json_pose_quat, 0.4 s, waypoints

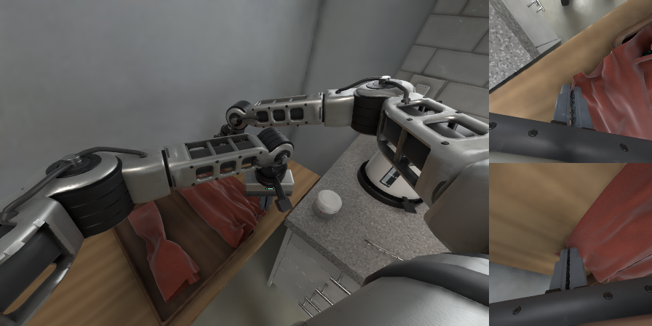R 534 -104 16, 15 35 -92, -93 37 -1, 2. L 348 -185 13, 1 0 -100, 37 93 0, 4. Base. Head -22 45. Camera 114 -30 450, 66 -27 -71, -38 -93 0
{"right": {"position": [0.534, -0.104, 0.016], "rotation": [0.163, -0.553, 0.811, 0.105], "gripper": 0.002}, "left": {"position": [0.348, -0.185, 0.013], "rotation": [0.003, 0.187, 0.982, 0.001], "gripper": 0.004}, "base": [0.000, 0.000, 0.000], "head": [-0.384, 0.785]}

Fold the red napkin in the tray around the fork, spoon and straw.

{"right": {"position": [0.532, -0.104, 0.012], "rotation": [0.162, -0.552, 0.811, 0.104], "gripper": 0.006}, "left": {"position": [0.349, -0.181, 0.011], "rotation": [0.001, 0.187, 0.982, 0.000], "gripper": 0.006}, "head": [-0.383, 0.785]}
